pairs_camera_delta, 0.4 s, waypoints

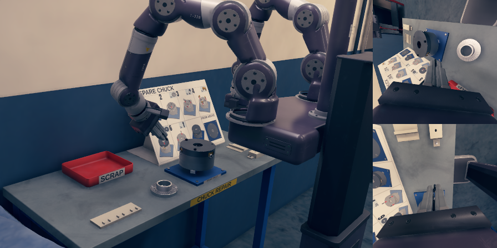R 190 9 1529, -7 95 31, 80 24 -55, 9. L -80 35 1274, 42 54 73, -52 80 -30, 4. Base. Camera 616, 7 -95 -30

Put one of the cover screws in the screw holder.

R: position x=+38 y=+10 z=+40 rotation rx=-2.4 ry=+31.2 rz=+9.9 grip=-9 | L: position x=+0 y=+0 z=+0 grip=-4
